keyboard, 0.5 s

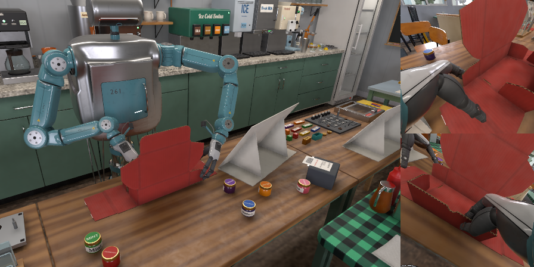R -239 658 981, 22 97 13, 58 -2 -81, 0, tips 14 39 124, 20 51 125, 4 52 125. L 22 660 1020, -61 78 -9, -25 -8 97, 96, tips 15 12 123, 22 -106 124, 4 -106 125. Base. Camera 706, 2 44 90, 100 -4 0

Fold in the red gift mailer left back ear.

L> a29 r1 w27 k4 e6 l1
